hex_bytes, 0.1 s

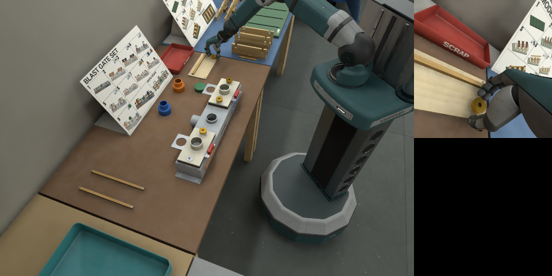R -8 957 1344, 0 100 0, -70 0 72, 42, tips 15 18 124, 24 75 125, 7 76 125. Base. Camera 1801, -3 78 63, 100 4 0

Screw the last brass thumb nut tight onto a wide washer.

800800800800800800A8B800800800800800800800800800800800800
